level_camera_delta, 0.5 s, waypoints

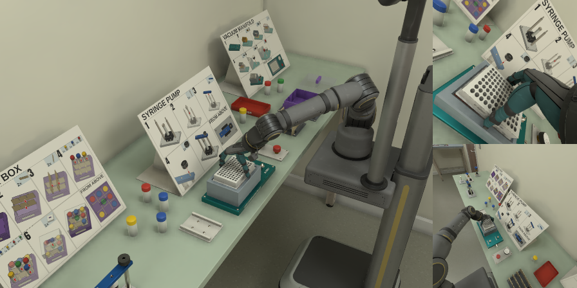R 50 883 1155, 1 100 1, -85 0 52, 80, tips 13 -10 103, 18 83 105, 3 83 105. Base. Camera 974, 0 56 83, 100 1 0

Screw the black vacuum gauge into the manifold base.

R500454500500500500501t500493497i500511497m500511498 B500500500
